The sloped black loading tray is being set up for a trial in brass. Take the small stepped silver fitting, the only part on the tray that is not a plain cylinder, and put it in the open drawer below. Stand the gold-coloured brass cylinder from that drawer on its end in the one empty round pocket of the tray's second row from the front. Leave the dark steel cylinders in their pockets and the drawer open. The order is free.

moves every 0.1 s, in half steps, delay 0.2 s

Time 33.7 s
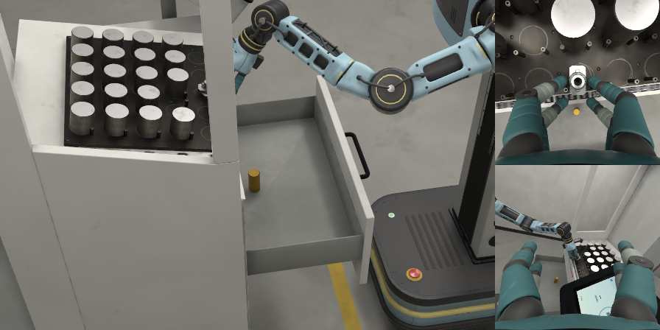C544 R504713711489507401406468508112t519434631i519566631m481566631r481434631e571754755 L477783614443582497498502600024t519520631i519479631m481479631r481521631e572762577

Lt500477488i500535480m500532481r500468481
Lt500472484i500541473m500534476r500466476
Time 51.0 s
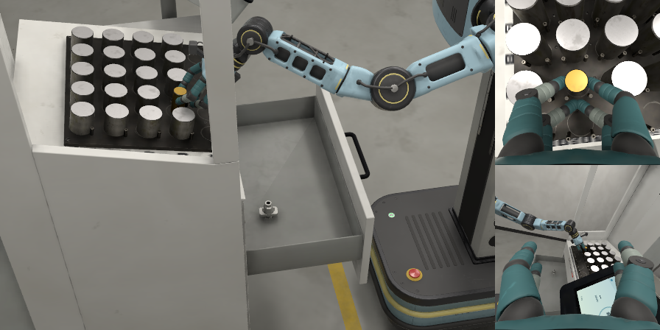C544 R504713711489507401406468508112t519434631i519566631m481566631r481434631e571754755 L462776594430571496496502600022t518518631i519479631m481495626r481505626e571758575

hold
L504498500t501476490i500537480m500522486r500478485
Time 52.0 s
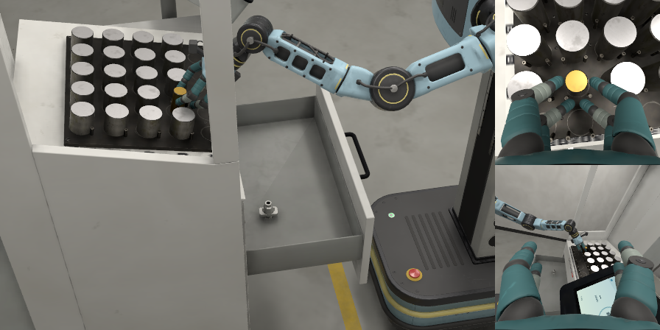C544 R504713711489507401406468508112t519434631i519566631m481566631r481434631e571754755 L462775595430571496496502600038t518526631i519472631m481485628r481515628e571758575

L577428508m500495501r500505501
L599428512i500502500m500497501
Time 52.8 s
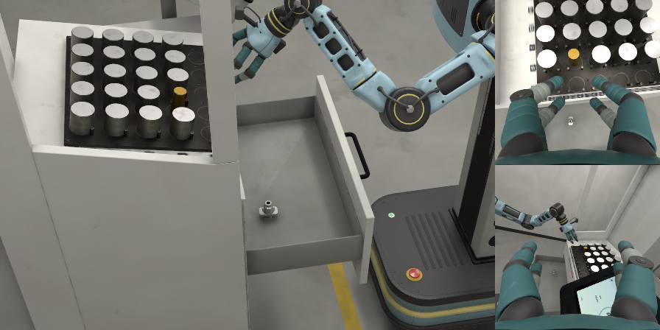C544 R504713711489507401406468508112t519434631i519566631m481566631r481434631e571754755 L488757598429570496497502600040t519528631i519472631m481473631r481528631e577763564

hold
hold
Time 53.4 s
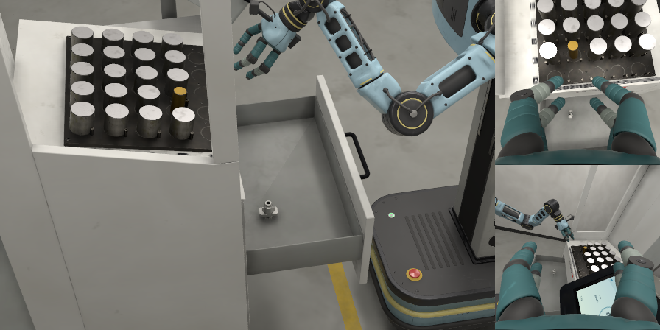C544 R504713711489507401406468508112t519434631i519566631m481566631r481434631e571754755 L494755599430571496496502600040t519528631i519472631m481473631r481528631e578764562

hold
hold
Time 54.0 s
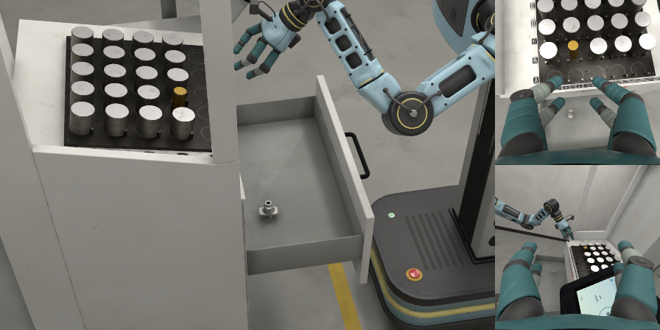C544 R504713711489507401406468508112t519434631i519566631m481566631r481434631e571754755 L494755599430571496496502600040t519528631i519472631m481473631r481528631e578764562

done
